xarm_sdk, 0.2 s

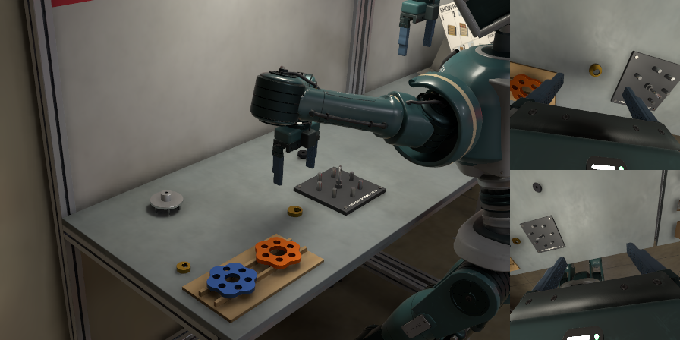R 339 -200 331, -1 0 -100, 0 -100 0, 110. L 357 242 115, 0 0 -100, 3 -100 0, 109. Base. Camera -495 1285 818, 61 -65 -46, -72 -69 3
right.set_servo_cartesian([339.0, -200.1, 331.3, 179.7, 0.4, 0.0])
right.set_gripper_position(850)
left.set_servo_cartesian([356.7, 242.3, 114.9, 179.9, -0.1, 1.7])
left.set_gripper_position(840)
base.move(0.0, 0.0, 0.0)

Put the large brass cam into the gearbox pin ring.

left.set_servo_cartesian([355.8, 242.0, 101.9, 179.9, 0.0, 1.7])
left.set_gripper_position(531)
base.move(-0.1, 0.0, 0.0)
